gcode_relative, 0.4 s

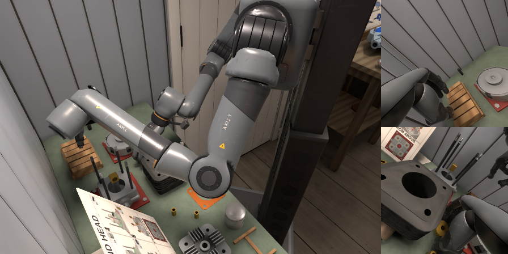R 378 186 22, 0 0 -100, 66 75 0, 40, tips 17 18 123, 26 75 125, 6 75 125, -13 40 67. L 565 279 159, 13 -11 -99, -75 65 -17, 30, tips 17 -24 123, 26 -70 125, 6 -70 124, -13 -40 67. Base. Camera 69 783 743, 20 -72 -66, -97 -25 -2

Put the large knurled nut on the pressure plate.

T1 G91 G1 X-0.1 Y0.1 Z-1.2 A0.0 B0.0 C0.0 S30.9
T1 M100 (thumb) 0.0 5.1 0.0
T1 M100 (index) -1.0 -5.7 -0.5
T1 M100 (middle) 0.0 -5.3 0.1
T2 G91 G1 X0.0 Y0.0 Z0.0 A0.0 B0.0 C0.0 S29.9
